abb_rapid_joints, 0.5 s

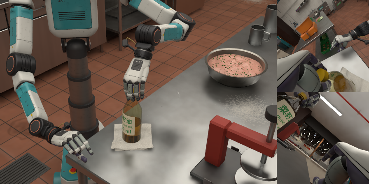R joints 38 6 -40 44 -22 31 47, 670 51 54, 58 60 -55, 38 39 84, 27, tips 15 16 122, 15 79 123, 7 37 87, -8 32 78, -18 32 70. L joints 47 54 -41 108 63 -70 10, 538 220 206, 0 0 -100, -86 50 0, 22, tips 16 -27 122, 21 -63 123, 4 -63 123, -12 -57 120, -28 -59 108. Torso joints 506. Camera 1591 122 914, -83 10 -55, 11 99 1
T_ROB_R: MoveAbsJ [37.9,6.3,-40.0,43.9,-21.6,31.1,47.1], vmax, fine, tool0;
T_ROB_R: g_MoveTo 26.8;
T_ROB_R: Set_thumb [15.2,15.9,121.7];
T_ROB_R: Set_index [15.4,78.8,122.8];
T_ROB_R: Set_middle [6.5,36.6,86.9];
T_ROB_R: Set_ring [-8.4,31.5,78.3];
T_ROB_R: Set_little [-18.2,32.0,70.5];
T_ROB_L: MoveAbsJ [47.3,53.6,-41.2,107.5,62.7,-70.4,10.0], vmax, fine, tool0;
T_ROB_L: g_MoveTo 21.5;
T_ROB_L: Set_thumb [16.3,-26.7,121.8];
T_ROB_L: Set_index [21.4,-63.5,122.8];
T_ROB_L: Set_middle [3.9,-62.9,122.8];
T_ROB_L: Set_ring [-12.3,-56.9,119.5];
T_ROB_L: Set_little [-27.9,-58.7,107.7];
Set_torso [505.6];

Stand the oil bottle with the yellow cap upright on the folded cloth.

T_ROB_R: MoveAbsJ [37.8,6.4,-40.0,44.0,-21.6,31.1,47.1], vmax, fine, tool0;
T_ROB_R: g_MoveTo 27.0;
T_ROB_R: Set_thumb [15.3,15.8,121.6];
T_ROB_R: Set_index [15.4,79.5,122.7];
T_ROB_R: Set_middle [5.7,36.2,86.6];
T_ROB_R: Set_ring [-8.4,31.7,77.3];
T_ROB_R: Set_little [-18.0,32.2,71.0];
T_ROB_L: MoveAbsJ [47.1,53.7,-41.2,107.7,62.7,-70.2,10.0], vmax, fine, tool0;
T_ROB_L: g_MoveTo 26.1;
T_ROB_L: Set_thumb [16.1,-24.8,122.0];
T_ROB_L: Set_index [21.5,-65.8,122.9];
T_ROB_L: Set_middle [3.8,-64.6,122.8];
T_ROB_L: Set_ring [-12.3,-59.3,119.5];
T_ROB_L: Set_little [-27.9,-60.2,107.7];
